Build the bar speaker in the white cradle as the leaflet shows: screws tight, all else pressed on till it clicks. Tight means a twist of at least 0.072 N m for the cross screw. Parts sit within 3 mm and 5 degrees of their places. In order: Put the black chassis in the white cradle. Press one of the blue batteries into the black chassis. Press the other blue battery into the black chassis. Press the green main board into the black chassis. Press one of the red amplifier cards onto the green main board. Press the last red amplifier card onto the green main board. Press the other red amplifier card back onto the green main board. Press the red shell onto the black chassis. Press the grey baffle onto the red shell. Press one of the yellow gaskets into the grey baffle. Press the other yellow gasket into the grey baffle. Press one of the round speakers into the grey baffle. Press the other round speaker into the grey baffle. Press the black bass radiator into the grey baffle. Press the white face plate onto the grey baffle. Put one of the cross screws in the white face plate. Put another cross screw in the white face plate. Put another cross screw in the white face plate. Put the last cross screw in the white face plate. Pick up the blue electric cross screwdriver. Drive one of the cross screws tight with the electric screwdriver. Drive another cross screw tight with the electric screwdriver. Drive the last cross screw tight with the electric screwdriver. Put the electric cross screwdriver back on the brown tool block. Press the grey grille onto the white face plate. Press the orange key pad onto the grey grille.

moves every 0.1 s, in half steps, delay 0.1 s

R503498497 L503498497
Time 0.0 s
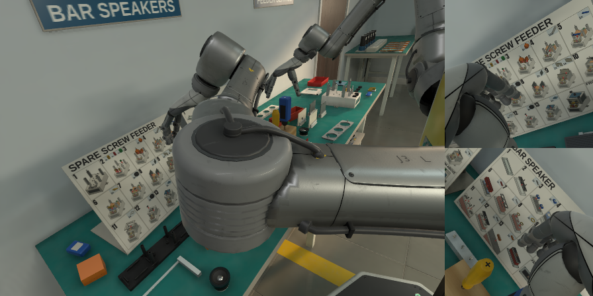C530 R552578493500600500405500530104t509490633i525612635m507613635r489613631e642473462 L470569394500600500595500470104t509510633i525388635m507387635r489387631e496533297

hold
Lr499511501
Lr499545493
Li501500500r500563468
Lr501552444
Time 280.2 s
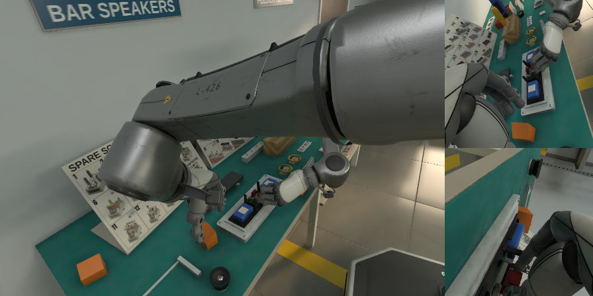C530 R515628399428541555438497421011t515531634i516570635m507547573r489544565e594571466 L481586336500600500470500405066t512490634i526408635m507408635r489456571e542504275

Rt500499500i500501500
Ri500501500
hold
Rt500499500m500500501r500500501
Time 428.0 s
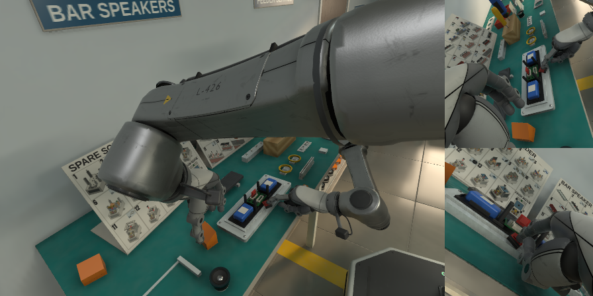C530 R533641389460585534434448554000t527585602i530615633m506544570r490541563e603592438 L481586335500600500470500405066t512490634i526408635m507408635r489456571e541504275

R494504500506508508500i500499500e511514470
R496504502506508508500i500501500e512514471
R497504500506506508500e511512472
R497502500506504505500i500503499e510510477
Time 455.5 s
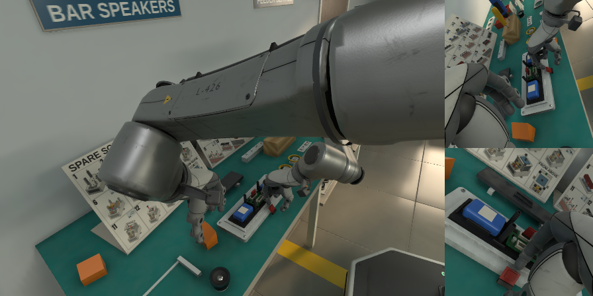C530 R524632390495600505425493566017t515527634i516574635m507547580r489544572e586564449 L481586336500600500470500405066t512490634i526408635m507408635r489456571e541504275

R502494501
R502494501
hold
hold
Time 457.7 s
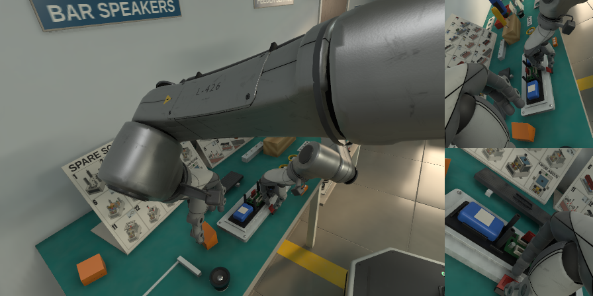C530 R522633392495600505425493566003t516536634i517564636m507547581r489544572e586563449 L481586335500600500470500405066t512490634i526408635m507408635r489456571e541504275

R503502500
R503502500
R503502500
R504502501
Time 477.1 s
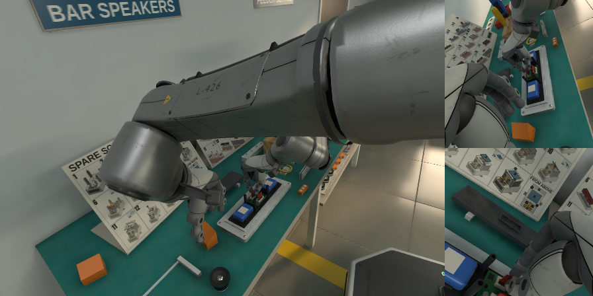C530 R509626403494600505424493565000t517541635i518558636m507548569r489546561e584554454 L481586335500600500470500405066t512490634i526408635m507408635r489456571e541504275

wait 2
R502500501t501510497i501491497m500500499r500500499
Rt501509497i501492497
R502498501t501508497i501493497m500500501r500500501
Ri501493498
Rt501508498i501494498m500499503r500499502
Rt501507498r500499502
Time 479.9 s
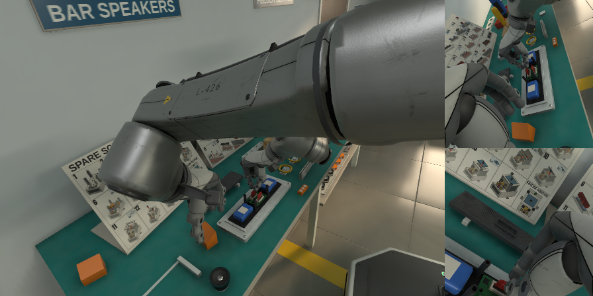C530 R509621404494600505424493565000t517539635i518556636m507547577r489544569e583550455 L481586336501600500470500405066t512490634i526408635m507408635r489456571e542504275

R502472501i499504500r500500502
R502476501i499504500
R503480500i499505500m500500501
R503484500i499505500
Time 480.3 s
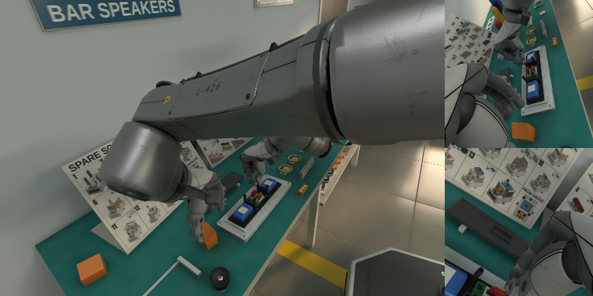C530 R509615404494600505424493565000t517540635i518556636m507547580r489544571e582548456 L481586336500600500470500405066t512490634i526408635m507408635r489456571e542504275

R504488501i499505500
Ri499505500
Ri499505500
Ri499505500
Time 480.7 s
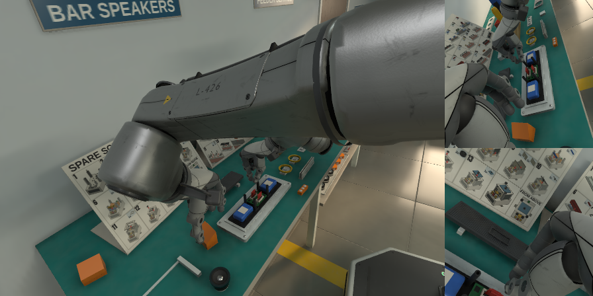C530 R509614404494600505424493565000t517540635i518556636m507547580r489544571e582547457 L481586336500600500470500405066t512490634i526408635m507408635r489456571e542504275

Ri499505500
Ri499505500
Ri499506500
Rt498491501i499515502m499500508r500499503
Rt496474502i501535503m498509530r500497520
Rt493460500i503541501m499538549r498520549
Rt494460497i505537498m500555542r497557555
Ri506529495m502548521r498569534
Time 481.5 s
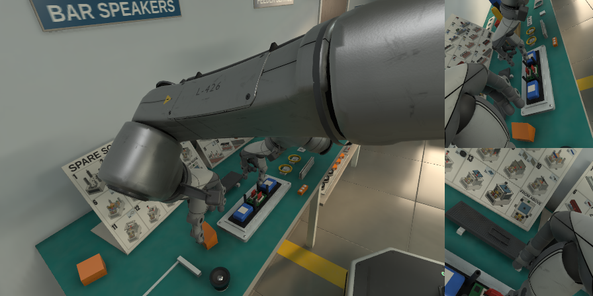C530 R509614404494600505424493565055t511508636i519589639m504569624r488551611e582547457 L481586336500600500470500405066t512490634i526408635m507408635r489456571e542504275

Rm502531504r502541510
Rr502518498
Rm500507500r501508499
R506496502m500502500r500506499
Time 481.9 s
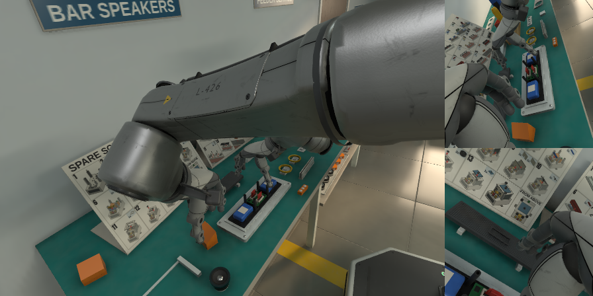C530 R509614404494600505424493565103t509490633i524607636m507612635r489609632e582547457 L481586336500600500470500405066t512490634i526408635m507408635r489456571e542504275

R515494510
R525490520m500499500
R536488532498500499500e510490540
R547486541498500496500t500501500i501504499m500499500r500499500e515488553
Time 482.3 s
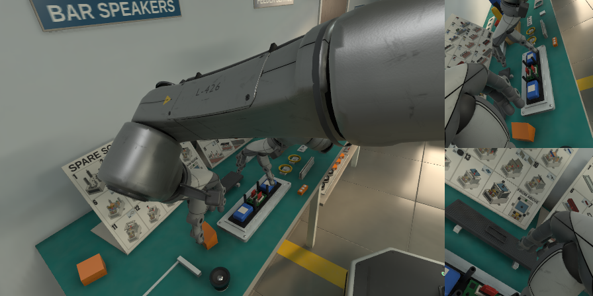C530 R512613406494600504424493565104t509490633i524607636m507612635r488613631e584546463 L481586335501600500470500405066t512490634i526408635m507408635r489456571e542504275

R558482549498500496500m500499500e523490565
R567478557497502497500t500502500i500502499m500498500r500498500e530490572
R572478563497502495500e538488578
R574478565t500502500m500498500r500498500e542488577
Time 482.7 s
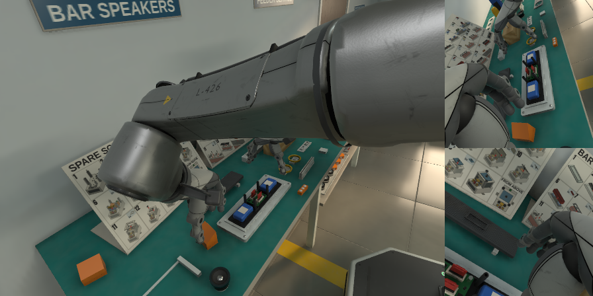C530 R525609418496600502425495566102t509492633i525610636m507611635r488611631e590544479 L481586336501600500470500405066t512490634i526408635m507408635r489456571e542504275

R572480566497500495500i500499500e546490578
R574482567497502495500e550488576
R574486570m500499500r500499500e556488573
R573486572498502496500t500501500i500499500e561486570
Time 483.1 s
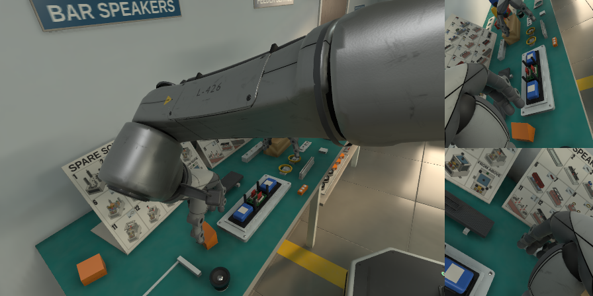C530 R540605432498600500425498566099t509493633i524609635m507609635r489610631e602541496 L481586336501600500470500405066t512490634i526408635m507408635r489456571e542504275

R573490572500504497500e565488568
R573494575m500499500r500499500e569490563
R570494575500504497500e575488563
R569498576500504497500t500501500i500499500m500499500r500499500e580488560
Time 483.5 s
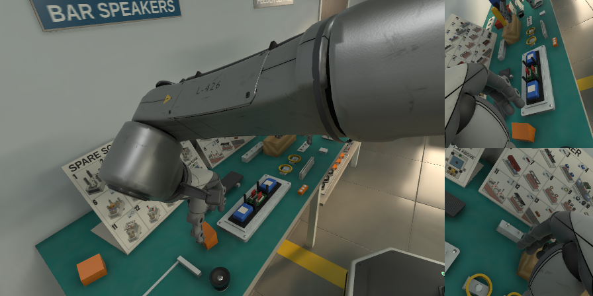C530 R555603448499600500426499568097t509494633i524608635m507608635r489609631e617539511 L481586336500600500470500405066t512490634i526408635m507408635r489456571e541504275

R566498576e584486555
R566498576500504500500m500499500r500499500e591486551
R567498575500504500500e595482546
R563498568501504498500t500501500i500499500m500499500r500499500e587480537
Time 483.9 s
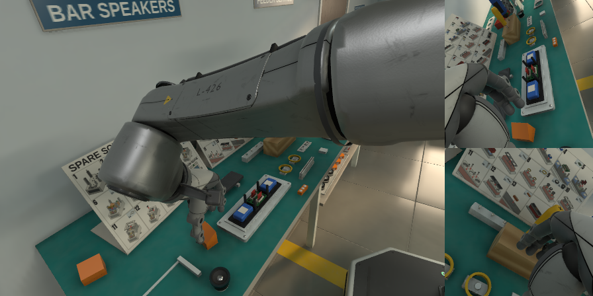C530 R569603464499600500428500570095t510495633i524607636m507607635r489608631e637536522 L481586336501600500470500405066t512490634i526408635m507408635r489456571e541504275

R547500549e565484525
R532498533e548492515
R523498525e557550510
R523496525e578622499
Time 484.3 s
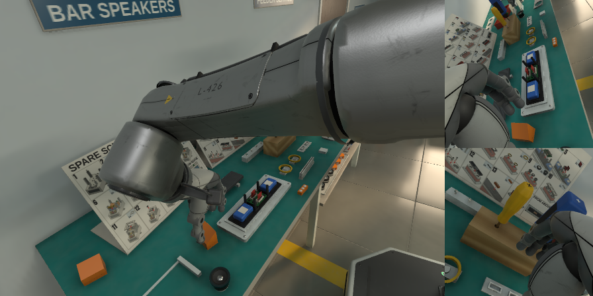C530 R578602474499600500429499570094t510496633i524606636m507607635r489607631e651537527 L481586336500600500470500405066t512490634i526408635m507408635r489456571e541504275

R531502535500502500500m500499500r500499500e594668481
R542500553500504500500e608668462
R551502566500504500500t500501500i500499500m500499500r500499500e613636456
R553502579502506501500e607562475
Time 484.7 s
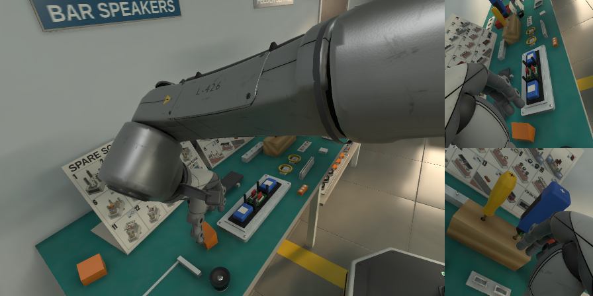C530 R584602483500600499430501571093t510496633i524606636m507606635r489606631e674569521 L481586336500600500470500405066t512490634i526408635m507408635r489456571e541504275

R548504585m500499500r500499500
R537500591503504500500
R528500596502504501500t500501500m500499500r500499500
R518498598502504501500
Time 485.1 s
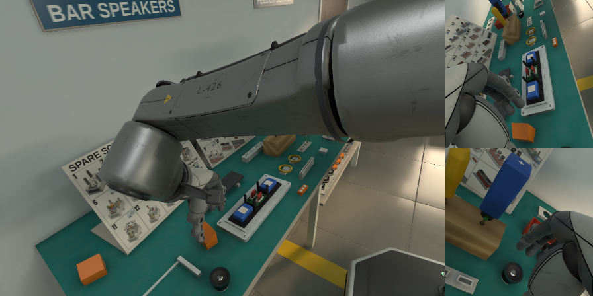C530 R594603505500600499432501573091t510498633i524605636m507605635r489605631e693563522 L481586336500600500470500405066t512490634i526408635m507408635r489456571e541504275

R509498599502506501500i501499500m500499500r500499500
R498498599
R489500597502504501500i500499500e505474507
R481502595502504501500
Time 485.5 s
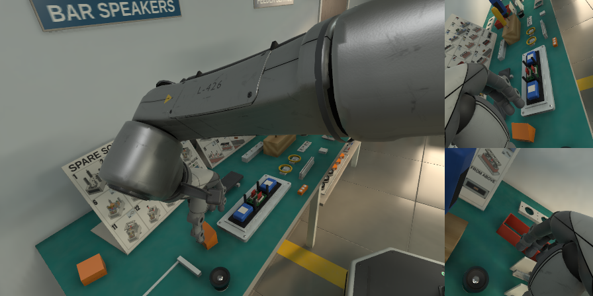C530 R594603524500600499434501575089t510498633i525604636m507604635r489605631e699555523 L481586336500600500470500405066t512490634i526408635m507408635r489456571e541504275

R472502593502504501500t500501500m500499500r500499500
R469500593502504501500
R469500593502504501500i500499500
R469504590502504501500
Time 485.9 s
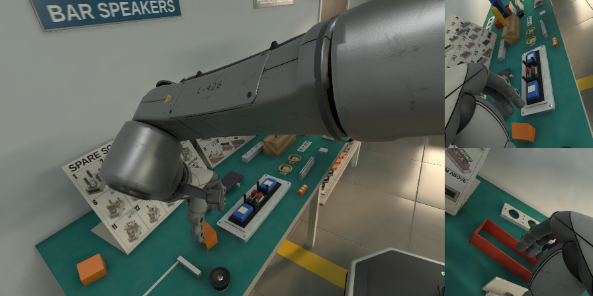C530 R587604544500600499436501577088t510499633i525603636m507603635r489604631e693554525 L481586336500600500470500405066t512490634i526408635m507408635r489456571e541504275

R469508590502504501500t500501500m500499500r500499500
R468526576
R467546559
R470558537
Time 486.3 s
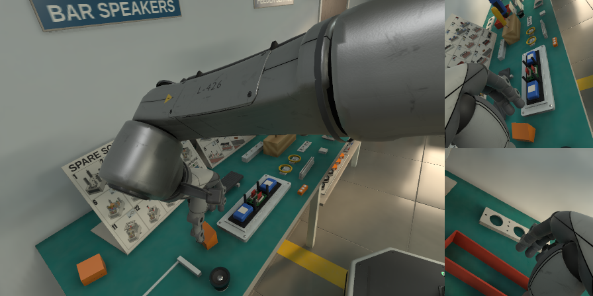C530 R580608562500600499437501578086t510500634i525602636m507603635r489603631e683558525 L481586336500600500470500405066t512490634i526408635m507408635r489456571e541504275

R475556523
R481544513
R486532507
R492518503e484508497
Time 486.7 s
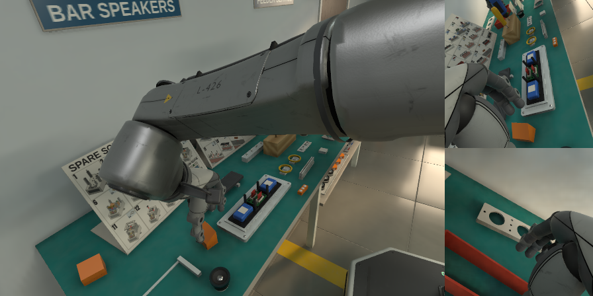C530 R575618568500600499438501578086t510500634i525602636m507603635r489603631e677564523 L481586336500600500470500405066t512490634i526408635m507408635r489456571e541504275

hold
hold
hold
hold
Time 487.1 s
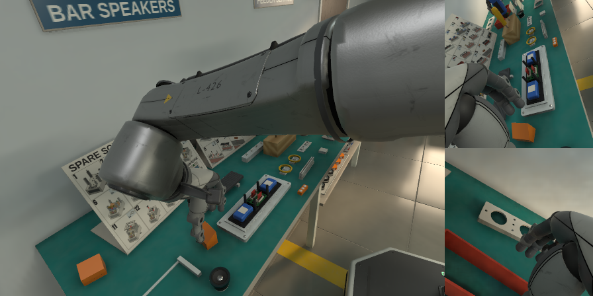C530 R574620568500600500438500578086t510500634i525602636m507603635r489603631e677564523 L481586336500600500470500405066t512490634i526408635m507408635r489456571e541504275

hold
R500498497
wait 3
R501504498t500501500i500499500m500499500r500499500
R501510498t500502500m500498500r500498500
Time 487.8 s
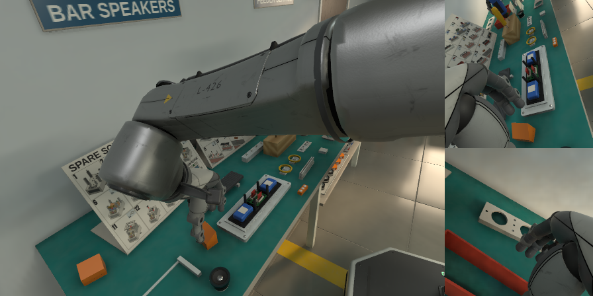C530 R574620568500600500438500578086t510500634i525602636m507603635r489603631e676564523 L481586336500600500470500405066t512490634i526408635m507408635r489456571e541504275

R501518498t500504500m500499500
R501522498t500509501i500496501m500497501r500498500
R501526498t500501500i500498500m500498500
R503528500t500499500i500500499r500498500
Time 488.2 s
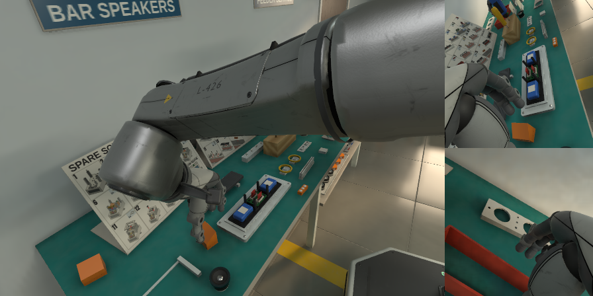C530 R574625568500600500438500578077t511506634i525600636m507600635r489601631e676567522 L481586336500600500470500405066t512490634i526408635m507408635r489456571e541504275

R503528500t500498500i500503500
R501524498i501500500m500499500r500498500
R503518497i500497500
R503514497
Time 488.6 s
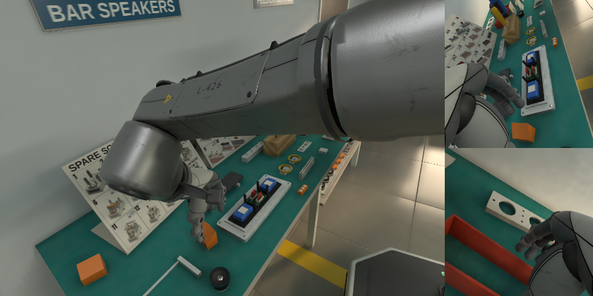C530 R574631568500600500438500578079t511504634i525600636m506599635r489599631e675570521 L481586336500600500470500405066t512490634i526408635m507408635r489456571e541504275

Rm500499500
hold
hold
R503498500t500502500i500497500m500497500r500496500
Rt501504500i500495500m500495500r500494500
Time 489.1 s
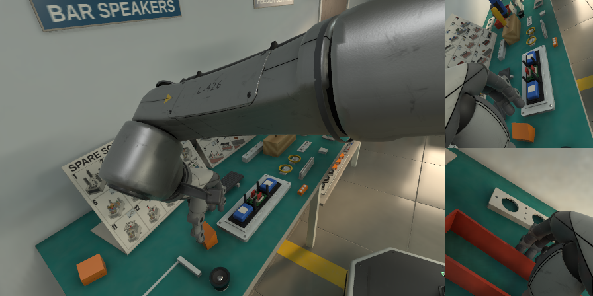C530 R574632568500600500438500578077t511504634i525598635m506598635r489598631e675571520 L481586336500600500470500405066t512490634i526408635m507408635r489456571e541504275

Ri500495500m500495500
Rt501504500i500495500m500495500r500495500
Rt501504500i500495500m500495500r500495500
Rt501504500i500495500m500495500r500495500
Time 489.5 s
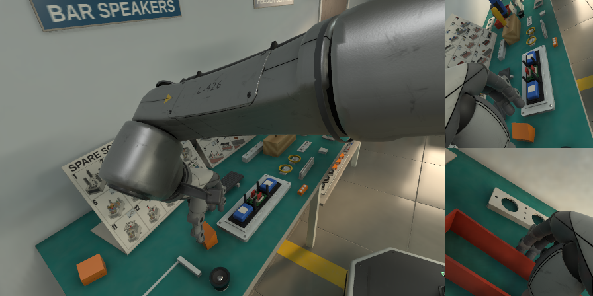C530 R574632568500600500438500578066t512509634i525591635m506591635r489591631e675571520 L481586336500600500470500405066t512490634i526408635m507408635r489456571e541504275

Rt501504500i500495500m500495500r500495500
Rt501504500i500495500m500495500r500495500
Rt500499500i500495500m500495500r500495500
Rt500505500i500498500m500499500r500499500
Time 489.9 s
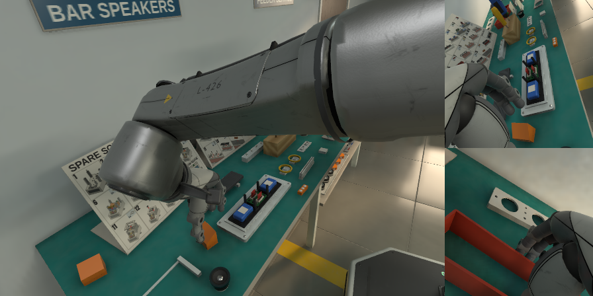C530 R574632568500600500438500578058t512512634i525586635m506586635r489585631e675571520 L481586336500600500470500405066t512490634i526408635m507408635r489456571e541504275

Rt501518498i500493499m500498499r500499500
Rt502530495i499488498m500495499r500498500
Rt502530494i499486497m500493498r500496500
Rt502531494i499482497m500490498
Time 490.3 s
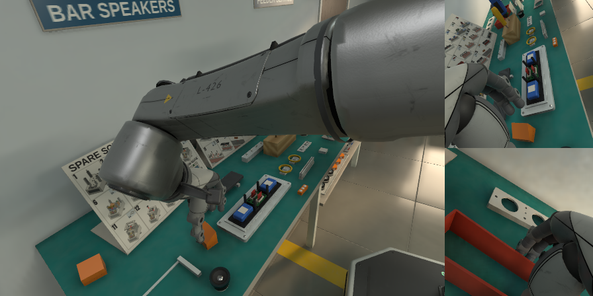C530 R574632568500600500438500578055t513515634i525585635m506586635r489586631e675571520 L481586336500600500470500405066t512490634i526408635m507408635r489456571e541504275

Rt502530494m500489498r500495499
Rt502530494
Rt502530494m500490498
R501492498t502531494
R501484498t502531494
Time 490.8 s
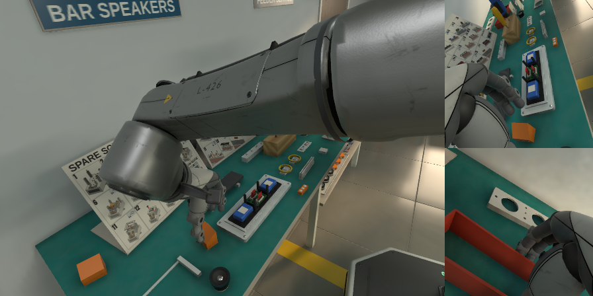C530 R574632568500600500438500578054t513514634i525584635m507585635r489585631e675571520 L481586336500600500470500405066t512490634i526408635m507408635r489456571e541504275

R503472500t502531494
R503462500t502531494
R501450498t502531494
R501438498t502531494
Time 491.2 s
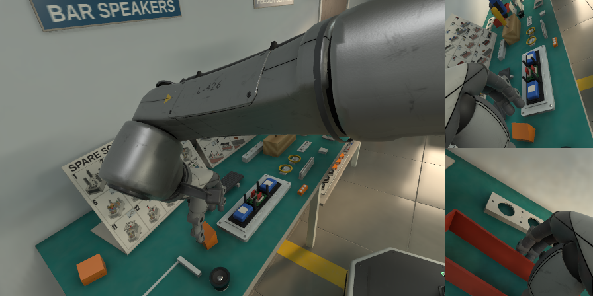C530 R574626567500600500438500578054t513514634i525584635m507585635r489585631e676567522 L481586336500600500470500405066t512490634i526408635m507408635r489456571e541504275

R503428497t502531494
R505420497t502531494e504456517
R518422486t502531494
R538434472500498500500t502531494
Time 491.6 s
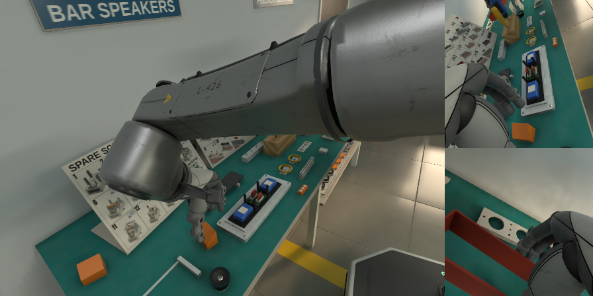C530 R575610567500600500438500578054t513514634i525584635m507585635r489585631e680558525 L481586336501600500470500405066t512490634i526408635m507408635r489456571e541504275

R557456459500496500500t502531494
R568480450498496499500t502531494
R572496446498496499500t502531494
R573500444497496500500t502531494
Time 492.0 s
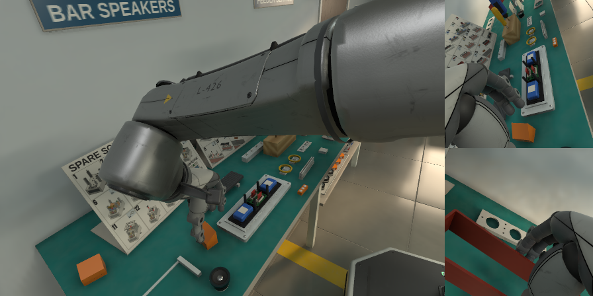C530 R587603558499600501436499577054t513514634i525584635m507585635r489585631e695552525 L481586336500600500470500405066t512490634i526408635m507408635r489456571e541504275

R573500444497494500500t502531494
R571500443498494499500t502531494e567452487
R568500437498494499500t502531494
R561498431498494499500t502531494
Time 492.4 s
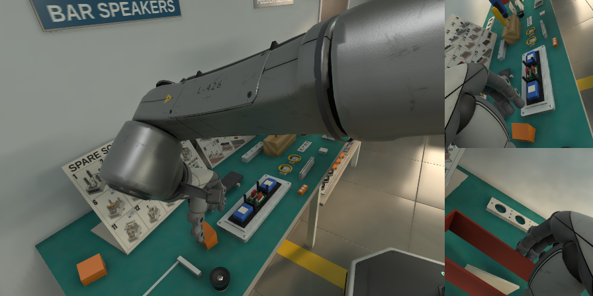C530 R602603546499600501433499574054t513514634i525584635m507585635r489585631e711542522 L481586336500600500470500405066t512490634i526408635m507408635r489456571e541504275

R549500423498494499500t502531494
R533498417498494499500t502531494m499491498
R514500414t502531494
R494500415498496499500t502531494
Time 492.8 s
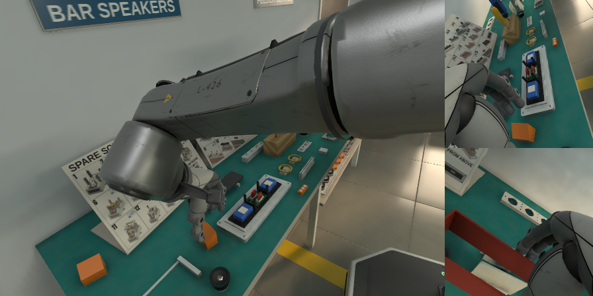C530 R611602529499600501430499571054t513514634i525584635m507585635r489585631e717539520 L481586336500600500470500405066t512490634i526408635m507408635r489456571e541504275

R475500417t502531494
R464498420497496500500t502531494
R455498424t502531494
R450498427498498499500t502531494e414572510
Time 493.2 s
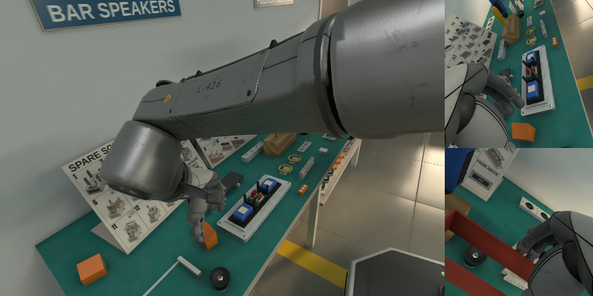C530 R605602512499600500428499570054t513514634i525584635m506585635r489585631e708553521 L481586336500600500470500405066t512490634i526408635m507408635r489456571e541504275

R446498428500496500500t502531494e404580503
R444500430t502531494e402584494
R444500430t502531494
R446498428498498499500t502531494
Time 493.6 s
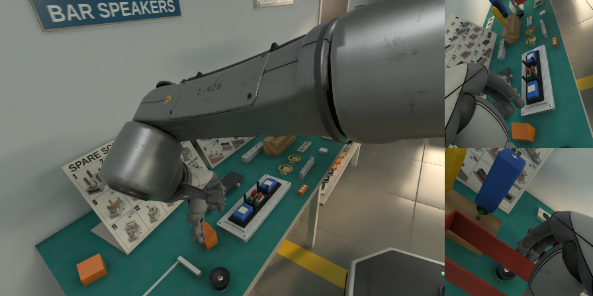C530 R593602496499600500427499569054t513514634i525584635m506585635r489585631e687570520 L481586336500600500470500405066t512490634i526408635m507408635r489456571e541504275

R447498430498496499500t502531494
R447498430500496500500t502531494
R449500431t502531494
R449500431500498500500t502531494m500491498
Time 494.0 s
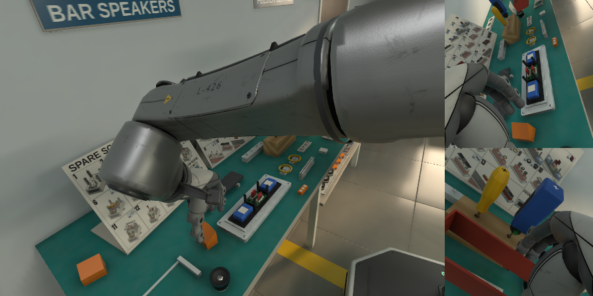C530 R581603481500600500426500567054t513514634i525584635m506585635r489585631e665580515 L481586336500600500470500405066t512490634i526408635m507408635r489456571e541504275

R449498431500496500500t502531494e407520466
R446498431499496502500t502531494e408514465
R447498433t502531494e412514460
R449500431t502531494e415514455
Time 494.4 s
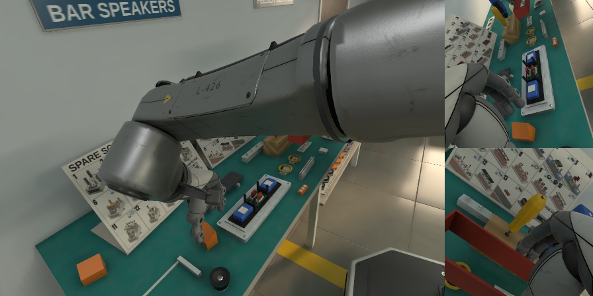C530 R569603465500600500425500566054t513514634i525584635m507585635r489585631e645584507 L481586335500600500470500405066t512490634i526408635m507408635r489456571e541504275

R449498431500496500500t502531494
R447498433t502531494
R446498434499498502500t502531494
R445500433499498502500t502531494
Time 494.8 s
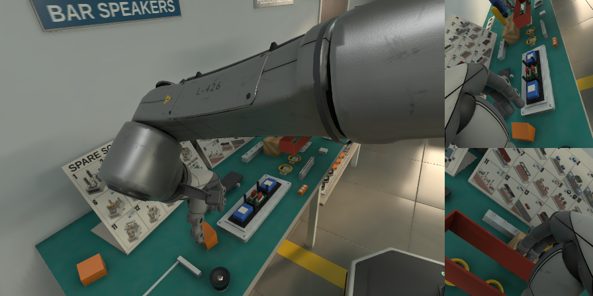C530 R557603450500600500423500564054t513514634i525584635m507585635r489585631e628586495 L481586335500600500470500405066t512490634i526408635m507408635r489456571e541504275

R443502431t502531494e431492448
R442502433499498502500t502531494
R442502436t502531494
R442502436500498503500t502531494
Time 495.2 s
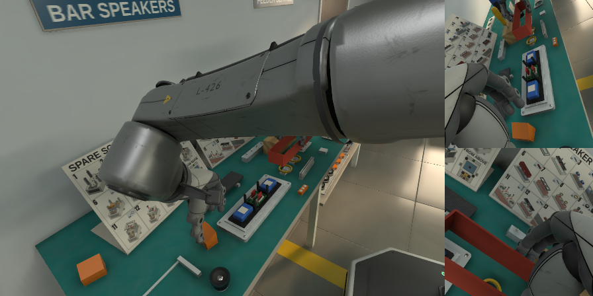C530 R543604434501600500423501563054t513514634i525584635m507585635r489585631e614584483 L481586335500600500470500405066t512490634i526408635m507408635r489456571e541504275

R441504437t502531494e445484444
R439504439t502531494e443466456
R439504439t502531494e437442469
R439504439499498502500t502531494e433422473
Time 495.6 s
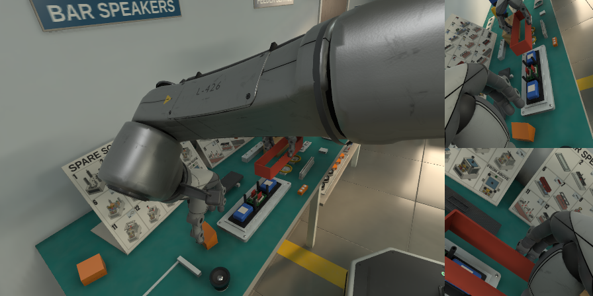C530 R531605421500600500422500563054t513514634i525584635m507585635r489585631e601577472 L481586335500600500470500405066t512490634i526408635m507408635r489456571e542504275

R441504440t502531494e436418467
R442502441t502531494e443422458
R446502447t502531494e452430452
R449502452t502531494e463452449
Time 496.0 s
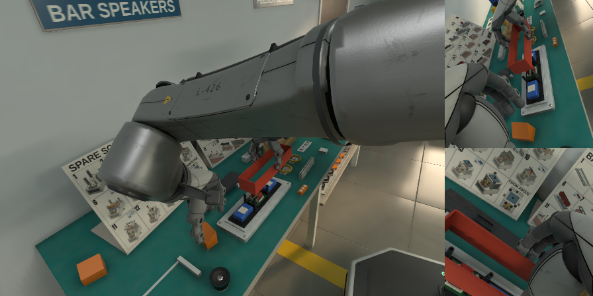C530 R517607408500600501422500562054t513514634i525584635m507585635r489585631e588560463 L481586335500600500470500405066t512490634i526408635m507408635r489456571e542504275

R461508463497498503500t502531494e477480453
R476516476t502531494
R489522488t502531494
R497524497t502531493
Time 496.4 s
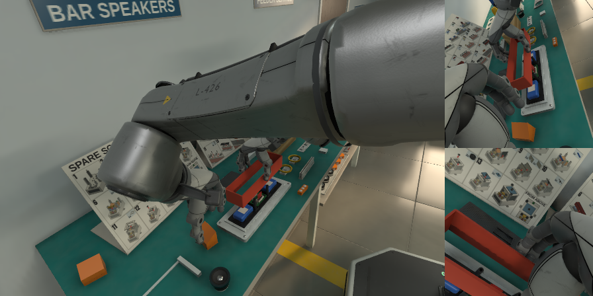C530 R510610400500600500421500562054t513514634i525584635m507585635r489585631e586559455 L481586335500600500470500405066t512490634i526408635m507408635r489456571e542504275

R502516501t502531493
R503506503t502531494
Rt502530494i498483497
Rt502530494
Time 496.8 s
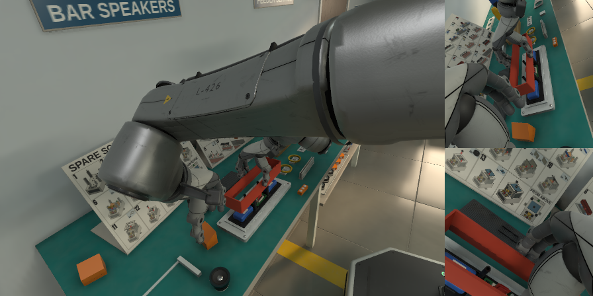C530 R509613400499600500421500562054t513514634i525584635m506585635r489585631e586560455 L481586336500600500470500405066t512490634i526408635m507408635r489456571e542504275

Rt502531494
Rt502531494
Rt501531494
R506496502t501531494
Rt501531494
R503498503t501531494r501496499
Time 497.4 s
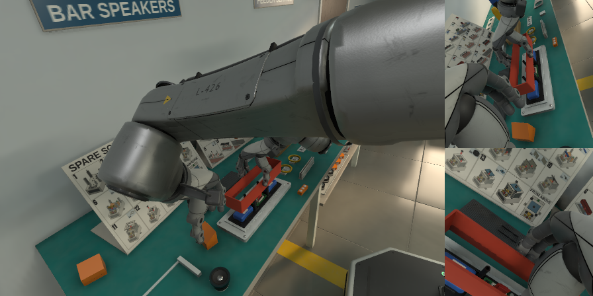C530 R510613400499600500421500562054t513514634i524584635m506585635r489585631e586560455 L481586336501600500470500405066t512490634i526408635m507408635r489456571e542504275

Rt501531494
Rt501531493
Rt501531493r500496500
R503500500t501531494
